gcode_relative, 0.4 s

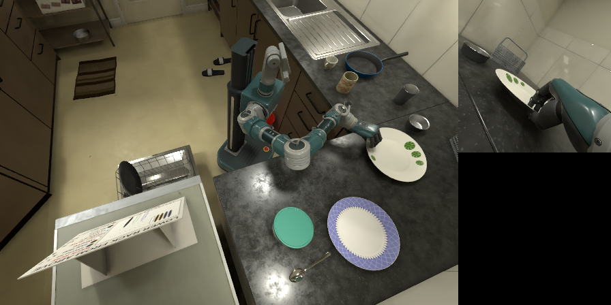R 610 37 896, 64 1 -76, 76 2 64, 0, tips 16 37 122, 23 50 124, 4 51 123, -13 50 122, -27 52 110. Base. Camera 333 -770 1729, -26 40 -88, 83 55 1

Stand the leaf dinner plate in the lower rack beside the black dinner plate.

G91 G1 X-2.7 Y-1.2 Z65.2 A-0.3 B11.2 C-0.1 S0.0
M100 (thumb) -0.2 0.8 0.7
M100 (index) 0.2 -3.8 -1.4
M100 (middle) 0.0 -2.3 -0.3
M100 (ring) 1.9 -5.8 -2.8
M100 (little) -0.1 -2.9 -1.0
